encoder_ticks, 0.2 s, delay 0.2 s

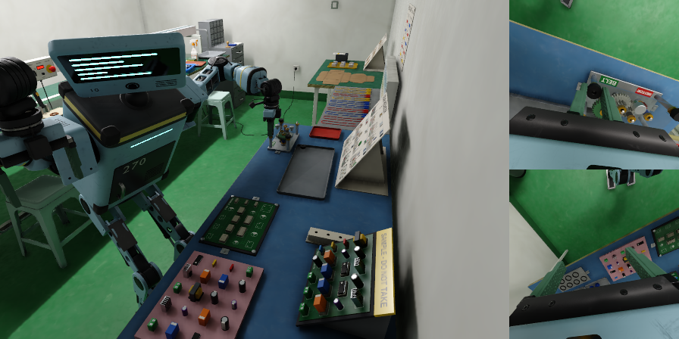R joints 29 123 32 104 130 -105 30, 378 -395 345, 0 0 -100, 0 100 0, 110. L joints 88 116 -61 121 -79 81 -151, 290 551 90, -1 0 -100, -37 93 0, 25. Torso joints 330. Base. Camera 1027 -575 682, -51 69 -51, 81 59 -2
2378,3451,2413,3230,3531,859,2389,110,3053,3362,1353,3419,1152,2974,333,25,330,0,0,2048

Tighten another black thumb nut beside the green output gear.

2378,3452,2413,3230,3531,859,2389,110,3051,3366,1354,3420,1151,2968,347,39,330,0,0,2048
